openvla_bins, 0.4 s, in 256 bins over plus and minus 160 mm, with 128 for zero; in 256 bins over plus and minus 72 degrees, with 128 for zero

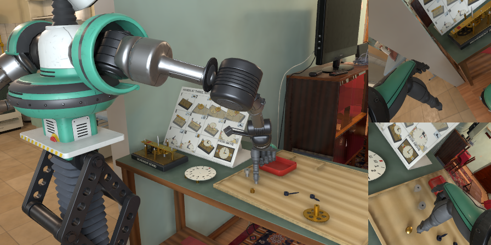R 262 168 1160, 5 95 30, 36 -29 89, 72, tips 15 -13 123, 15 106 123, 6 43 75, -10 40 66, -21 39 60. L -432 49 1455, 4 95 29, -68 24 -69, 96, tips 15 12 123, 21 -106 124, 4 -106 125, -13 -107 122, -28 -104 102. Base. Camera 1390, -5 -96 -29

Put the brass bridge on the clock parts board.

95 116 149 128 133 129 115 128 143 127 128 108 118 128 128 128 128 128 128 128 128 128 128 128 128 128 128 128 255 128 128 128 128 128 128 128 128 128 128 128 128 128 128 128 128 128 128
